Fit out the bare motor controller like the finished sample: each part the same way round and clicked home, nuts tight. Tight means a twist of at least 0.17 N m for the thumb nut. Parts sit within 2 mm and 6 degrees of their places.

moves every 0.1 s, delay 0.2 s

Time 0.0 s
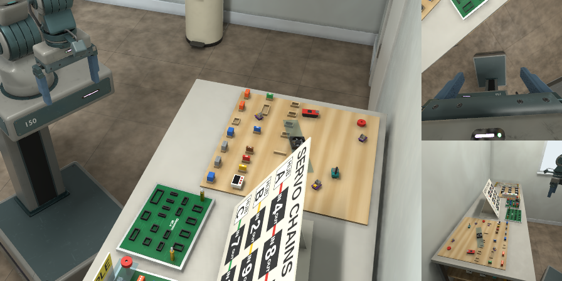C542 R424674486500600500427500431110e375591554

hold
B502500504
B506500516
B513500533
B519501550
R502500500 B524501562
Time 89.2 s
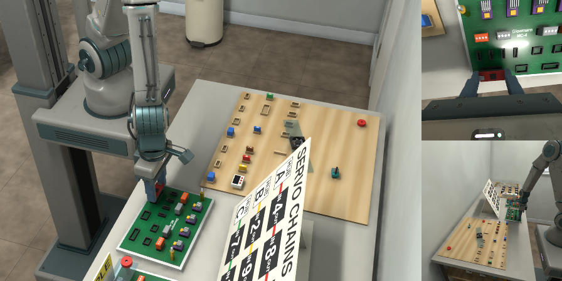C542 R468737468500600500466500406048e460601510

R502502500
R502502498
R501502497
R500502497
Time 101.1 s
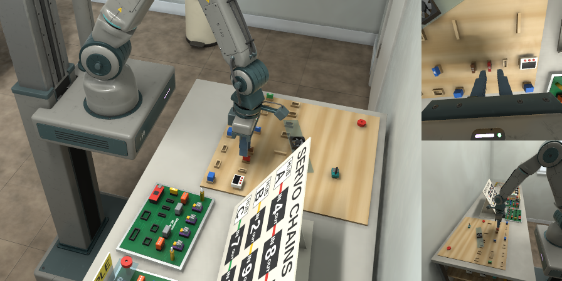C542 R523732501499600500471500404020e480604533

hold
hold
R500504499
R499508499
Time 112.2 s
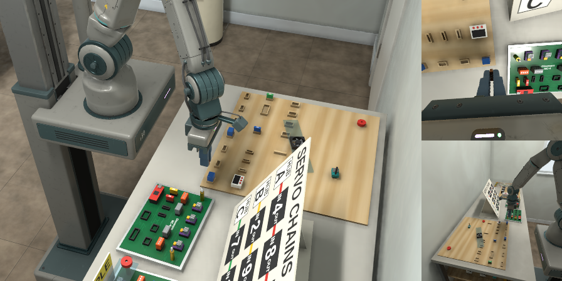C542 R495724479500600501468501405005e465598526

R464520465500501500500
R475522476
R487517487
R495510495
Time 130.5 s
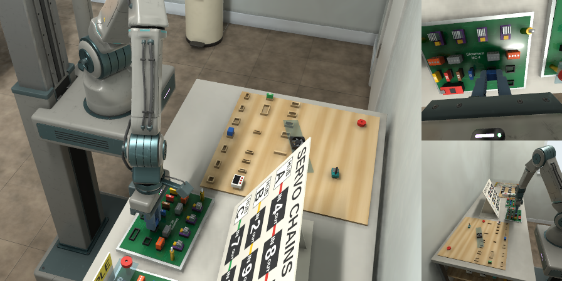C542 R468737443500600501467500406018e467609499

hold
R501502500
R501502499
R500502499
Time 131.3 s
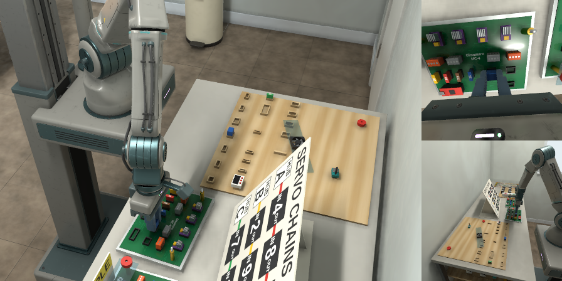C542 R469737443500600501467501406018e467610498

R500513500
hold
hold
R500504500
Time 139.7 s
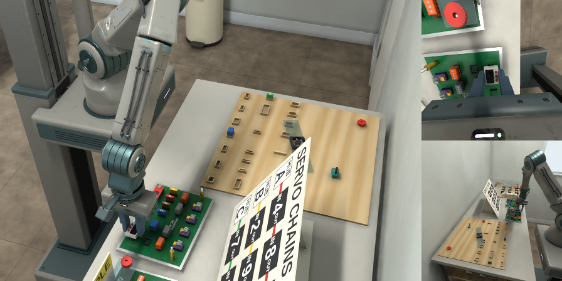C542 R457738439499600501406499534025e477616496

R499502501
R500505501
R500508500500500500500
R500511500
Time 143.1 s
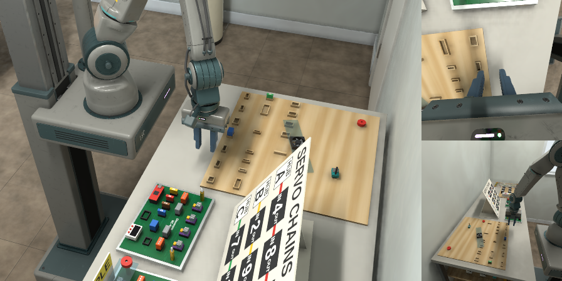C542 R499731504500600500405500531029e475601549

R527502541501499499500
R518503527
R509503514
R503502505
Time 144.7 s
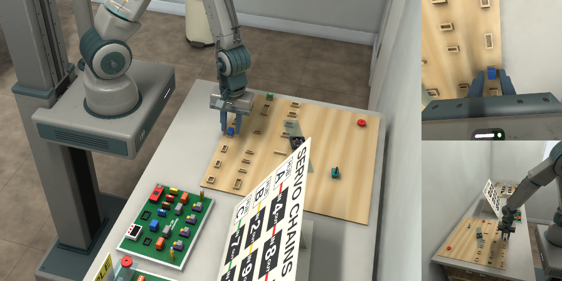C542 R514739527499600501404499529029e482606562

hold
R500500500500500500471
hold
hold
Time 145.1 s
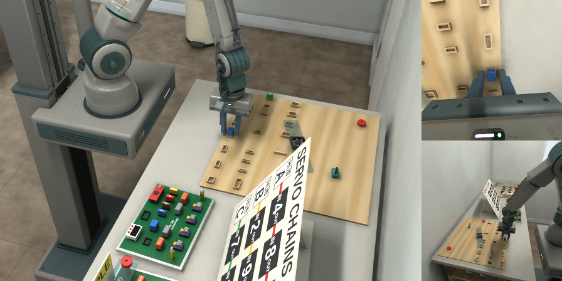C542 R514740528499600500404499529026e483607563

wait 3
R500494500
R500488499
R498478496
R495472491e476487501
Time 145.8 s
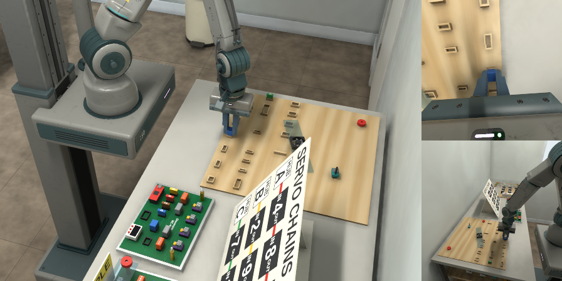C542 R514740527499600500404499529014e482607563

R489475478e480488493
R482485465e490492483
R476494453500501500500e499495474
R472498447
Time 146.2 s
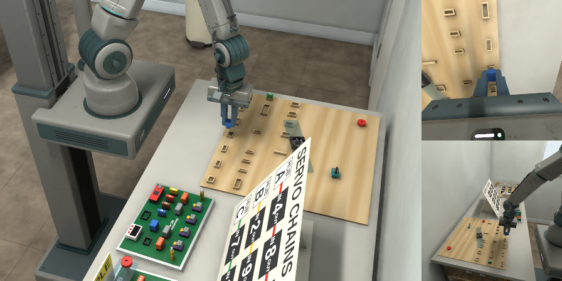C542 R512730523500600500404500529014e474602562

R471500445500501500500
R471500444
R471500444499501501500
R471500445
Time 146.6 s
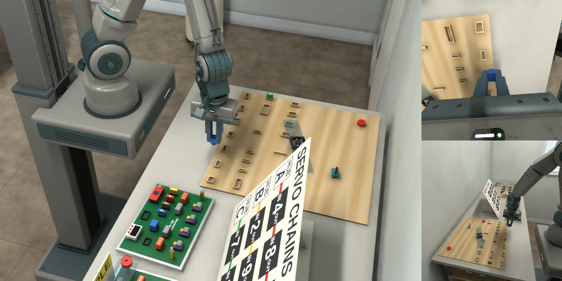C542 R503728506500600500405500530014e474600550

R471500445
R471500444500501500500
R471500445e509511463
R471500445499501500500
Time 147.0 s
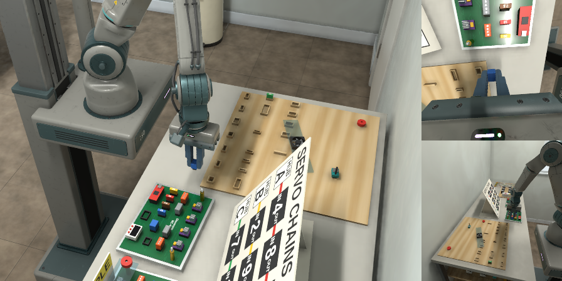C542 R489728480500600500405499531014e477602535

R471500445499501500500
R471500445
R472501447500501500500
R473504450
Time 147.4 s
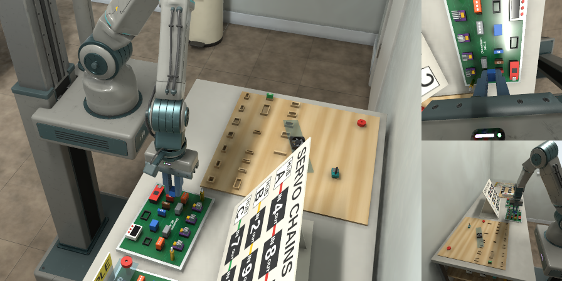C542 R477728457500600500405500532014e480607519

R479510461
R485515473
R493514486
R497509495
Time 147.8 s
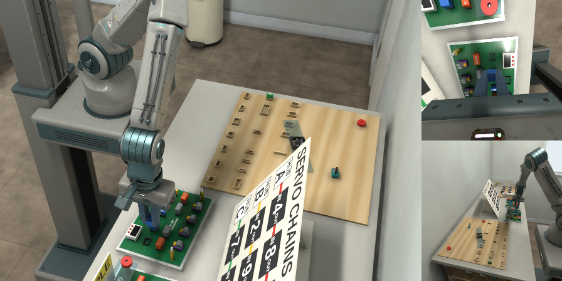C542 R467730437500600501406500533014e479614502

R500504499
hold
hold
hold
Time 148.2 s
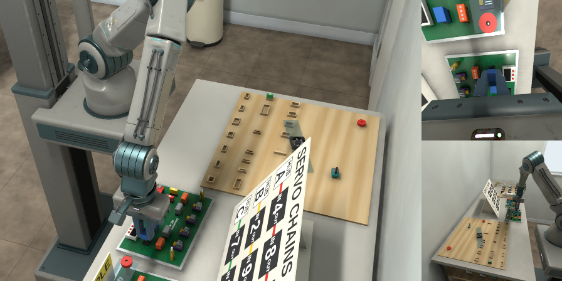C542 R465734433500600501406500533014e480618497

R501504501
R501508501500501500500e505506497
R501508501
R502505501
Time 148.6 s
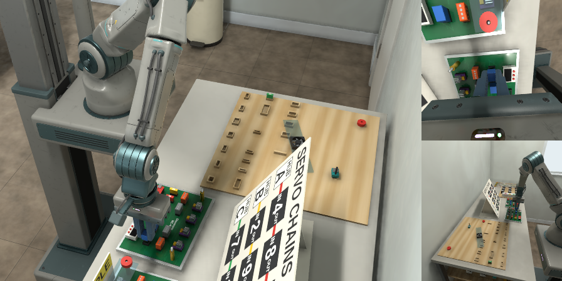C542 R465736433500600501406500533014e480618497

R502503499
R501503498
R500502498
R499503499
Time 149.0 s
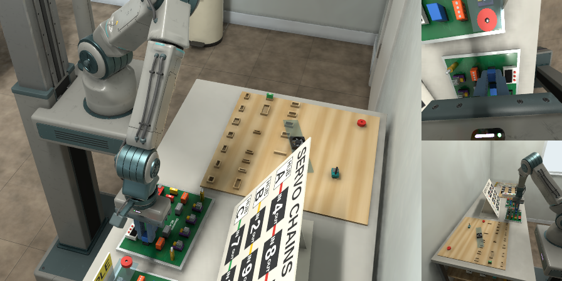C542 R465737434500600501406499534014e481619496

R499503500
R500503501
R500506500
R501509499
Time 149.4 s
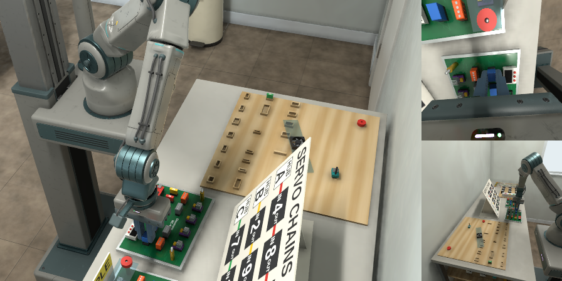C542 R465737434500600501406500534014e481619496

R501511499
R501513499
hold
hold
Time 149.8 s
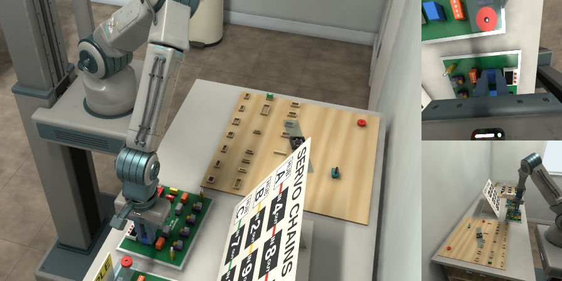C542 R465739434500600501406500534014e481620495

R500505499
R500500499500500500510
R500499499500500500507
R500498500
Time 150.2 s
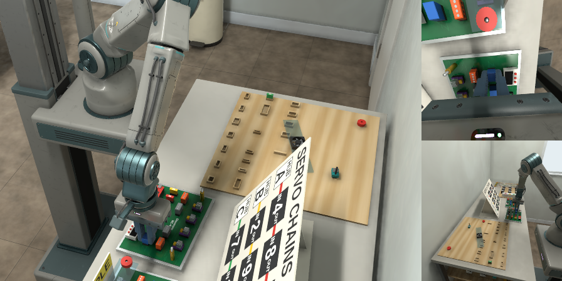C542 R465739434500600501406500534014e481620495

hold
hold
hold
hold
hold
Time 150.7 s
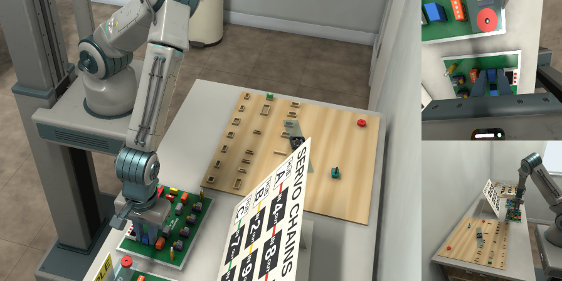C542 R465738434500600501406500534021e481620496

R500495500
R501489501
R503478503
R507470508500500500519
R518474520
R529484532
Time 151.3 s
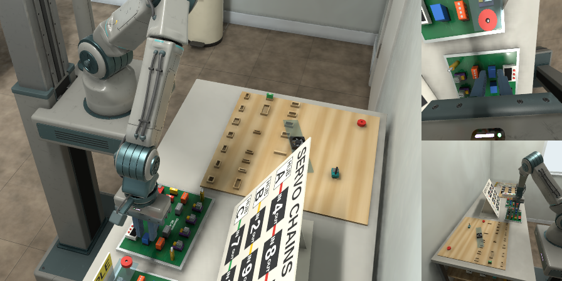C542 R466734434500600501406500534021e480617498

R538493542
R543498548e509489542
R545500550e509492542
R547500549e508494541
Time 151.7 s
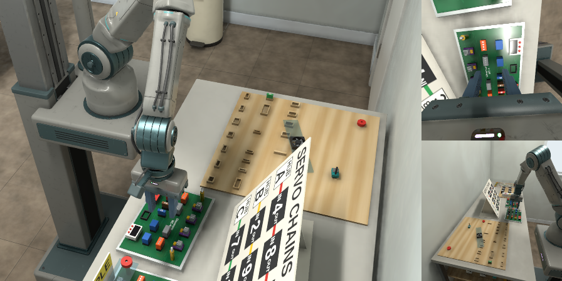C542 R476726446500600501406500534040e481610512

R549500547500498499500e506495538
R550500545500494499500
R553500541501480500500
R556500536501466500500
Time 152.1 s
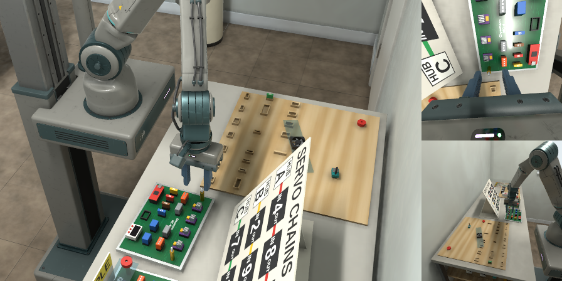C542 R495726466500600500406500533040e484607529

R560500530500458500500
R563499524500455499500
R565500518500454500500
R566500512500454500500
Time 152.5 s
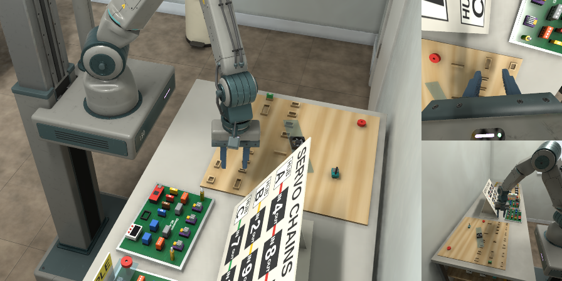C542 R518726481500600500400500493040e487608538

R567501509500454499500e525522494
R567502507500454499500
R566505505500455499500
R566508503500457500500
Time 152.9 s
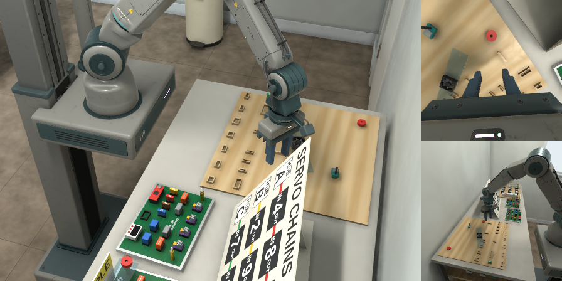C542 R545726487500600500426500433040e495615537

R559510502500467500500
R550510502500478499500
R532507502500490499500
R517504500500497499500
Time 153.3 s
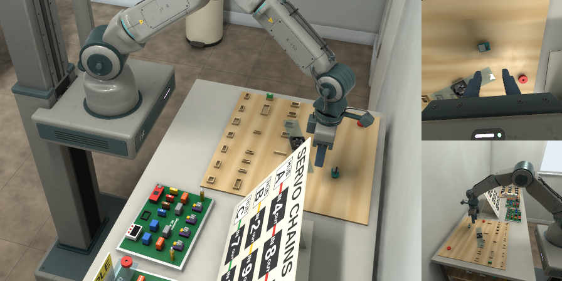C542 R572729489499600500476500403040e507629531

R506501500
hold
hold
hold
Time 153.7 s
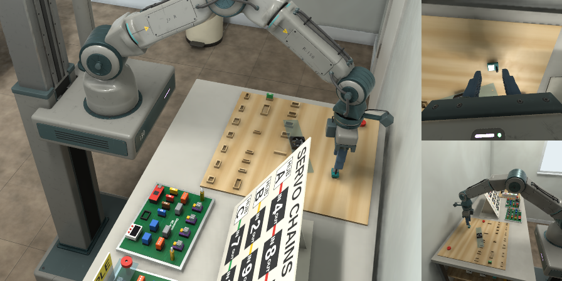C542 R581731490500600501486501401040e512636529

R500505499
R499511499
R499518499
R499521499
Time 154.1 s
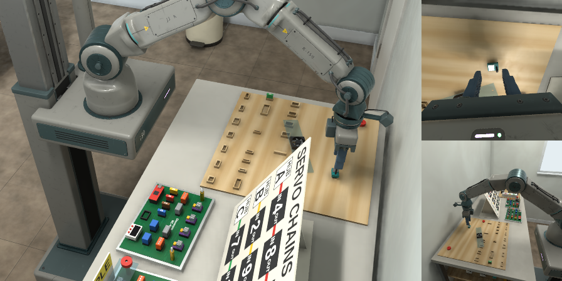C542 R581731490500600501485501401040e512636529

R500519499
R500514499
R500507500
hold
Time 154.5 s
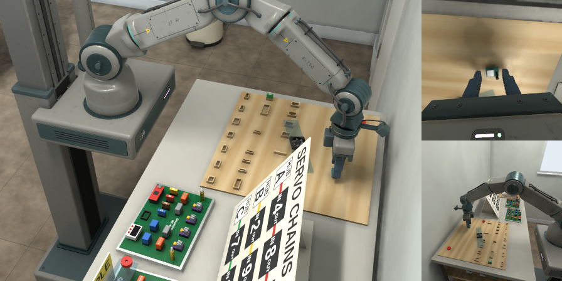C542 R581739489500600501485501401040e513640528

hold
R500500500500500500460
hold
hold
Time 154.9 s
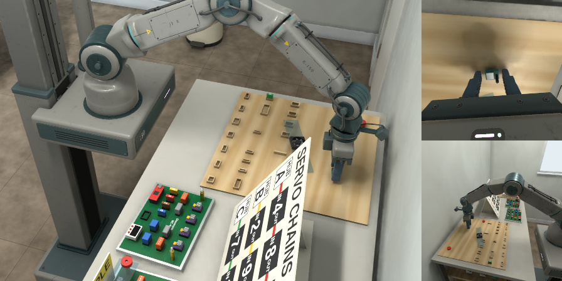C542 R581741489500600501485501401040e514640528

hold
hold
hold
R500495500
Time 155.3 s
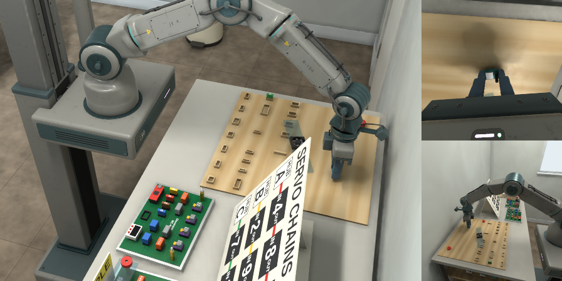C542 R581741489500600501485501401025e514640528

R499488500
R496476500
R489468501e488478508
R473468503500501501500
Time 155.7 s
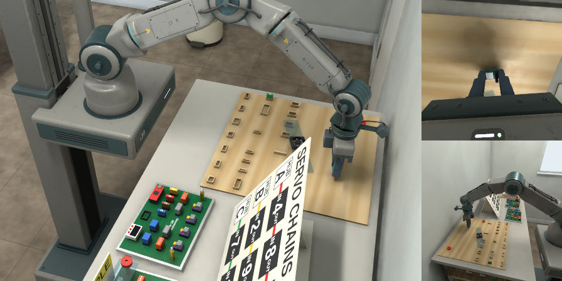C542 R581738489500600501485501401025e513639528

R457476505500502501500
R443487506500503500500
R435495506500503500500
R431499506500503501500
